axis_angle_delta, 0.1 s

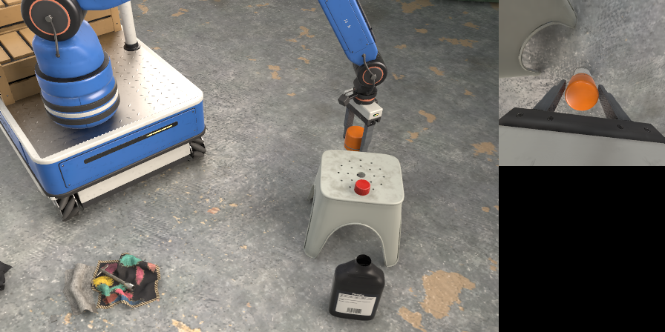R 744 603 129, 0 0 -100, -98 20 0, 79. Camera 1515 -403 1130, -59 45 -67, 60 80 0

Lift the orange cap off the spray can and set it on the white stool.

position: 0.0 0.0 0.1; rotation: 0.09 0.95 0.31 0.1; gripper: 8.0
